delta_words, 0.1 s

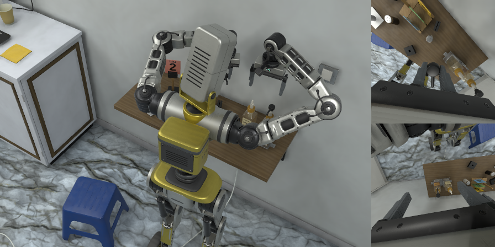R 331 1145 1266, 0 100 0, -90 0 44, 110. L 207 1343 1560, -1 100 0, 100 1 -7, 28. Base. Camera 1660, 1 73 68, 100 -2 0

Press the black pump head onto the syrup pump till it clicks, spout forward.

R right 0 tipaway 0 L right 43 up 3 near 25 cw 9 tipright 1 close 10 B500500500
